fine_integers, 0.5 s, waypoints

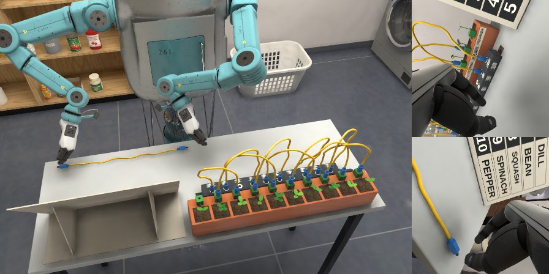R 321 -458 54, 3 -57 -82, 100 1 3, 10, tips 15 29 124, 15 65 125, 6 43 74. L 373 42 89, 6 51 -86, -100 -3 -9, 11, tips 15 -28 125, 15 -65 125, 6 -44 74. Base. Camera 1203 -108 987, -68 13 -72, 20 98 -1
32115,-45769,5399,18582,18611,-5553,1014,1505,2886,12444,1496,6481,12542,626,4319,7418,37261,4227,8886,-19372,18393,4430,1094,1515,-2846,12469,1534,-6530,12498,622,-4350,7425,0,0,0

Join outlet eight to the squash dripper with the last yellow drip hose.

32121,-45737,5032,18582,18614,-5542,1053,1469,2820,12488,1468,6491,12526,620,4318,7428,32368,-3949,4735,-18414,18762,5489,1105,1522,-2845,12473,1566,-6576,12548,637,-4281,7357,0,8,0
